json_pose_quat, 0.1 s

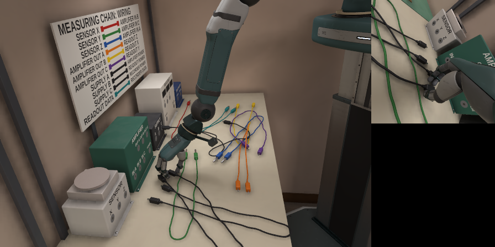R 646 -119 17, 2 -20 -98, 100 6 1, 22, tips 15 29 125, 24 66 126, 7 66 125. Base. Camera 843 630 567, -30 -85 -44, -92 37 -9
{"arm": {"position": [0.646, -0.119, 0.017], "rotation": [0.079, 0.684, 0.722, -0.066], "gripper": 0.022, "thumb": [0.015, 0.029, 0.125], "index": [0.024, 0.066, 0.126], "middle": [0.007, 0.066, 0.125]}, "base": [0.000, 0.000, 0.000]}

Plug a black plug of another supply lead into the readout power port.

{"arm": {"position": [0.644, -0.120, 0.014], "rotation": [0.076, 0.684, 0.722, -0.070], "gripper": 0.013, "thumb": [0.015, 0.034, 0.125], "index": [0.024, 0.060, 0.126], "middle": [0.007, 0.061, 0.125]}}
